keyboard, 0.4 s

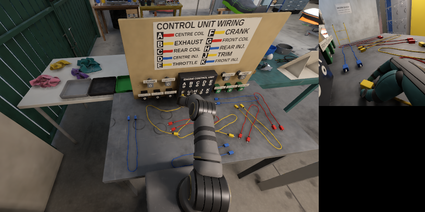R 326 696 624, 49 57 66, 80 0 -60, 10, tips 13 23 104, 13 55 106, 5 36 62. Base. Head -8 49. Camera 706, 0 75 66, 100 0 0

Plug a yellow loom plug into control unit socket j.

> x10 thumb 1 5 0 index 1 -7 0
